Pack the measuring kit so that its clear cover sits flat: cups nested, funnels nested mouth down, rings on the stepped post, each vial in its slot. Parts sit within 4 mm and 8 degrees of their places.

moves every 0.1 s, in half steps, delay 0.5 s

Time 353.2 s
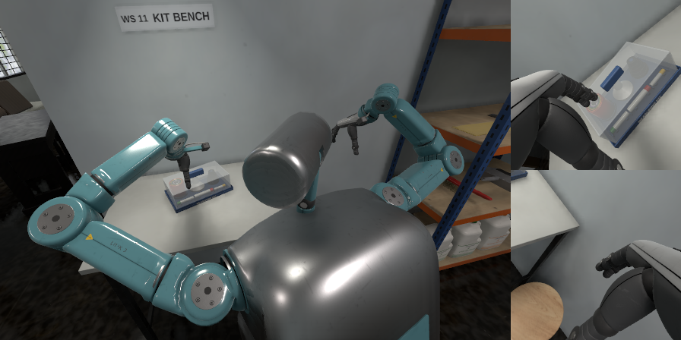C532 R579598441500600500453500588096t515488623i521606624m504606625e643598405 L437604407500600501535501406096t515512623i524396625m506394625e405579326

L500502500
hold
hold
hold
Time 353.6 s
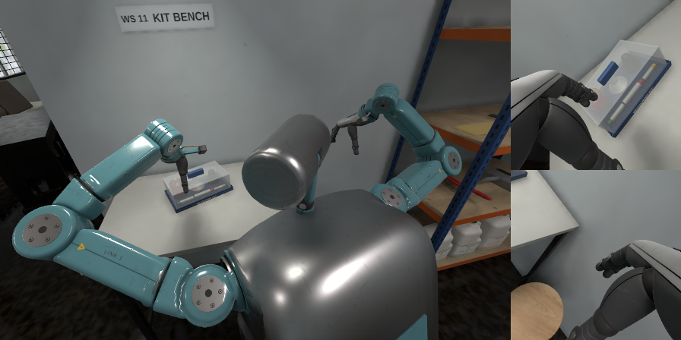C532 R579598441500600500453500588096t515488623i521606624m504606625e643599405 L438603402501600500533500405096t515512623i524396625m506394625e404579323

hold
hold
hold
hold
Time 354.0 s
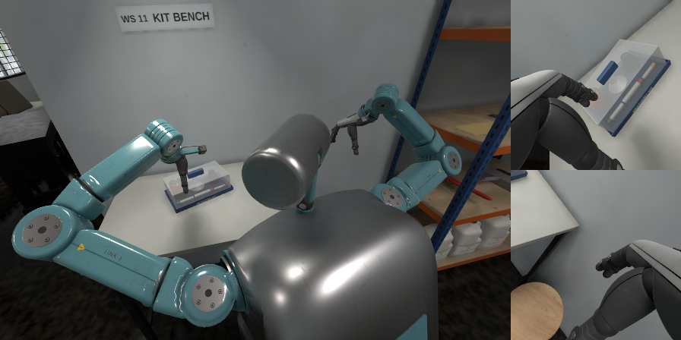C532 R579598441500600500453500588096t515488623i521606624m504606625e643599405 L438603402501600500533500406096t515512623i524396625m506394625e404579323

hold
hold
hold
hold
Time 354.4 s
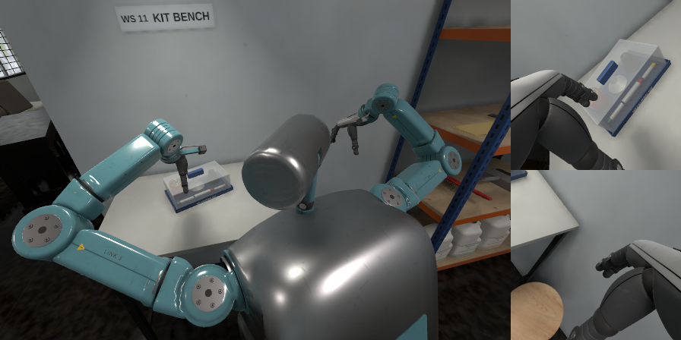C532 R579598441500600500453500588096t515488623i521606624m504606625e643599405 L438603402501600500533500406096t515512623i524396625m506394625e404579323

hold
hold
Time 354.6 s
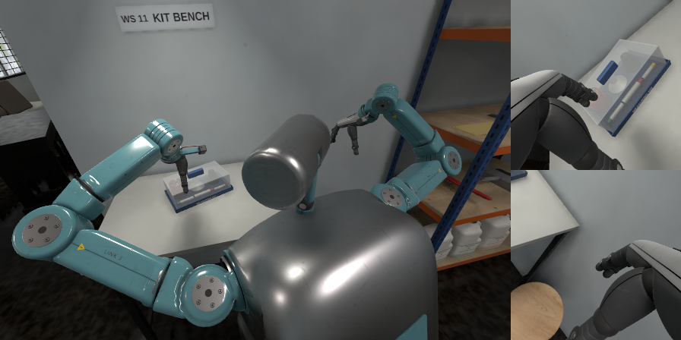C532 R579598441500600500453500588096t515488623i521606624m504606625e643599405 L438603402501600500533500406096t515512623i524396625m506394625e404579323

hold
hold
hold
hold
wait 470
done
